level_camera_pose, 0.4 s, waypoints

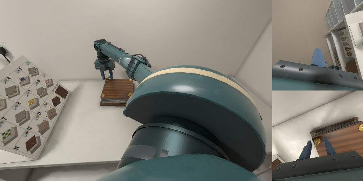R -185 438 650, 1 100 0, 100 -1 -8, 40. L -468 319 -138, -33 93 17, 44 0 90, 0. Base. Head -64 40. Camera 522, 0 64 77, 100 0 0
R454610413501600500600499492040 L383580215467593517544500590000 B500500500 E500500

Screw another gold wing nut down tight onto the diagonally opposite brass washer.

R454610413500600501572499570040
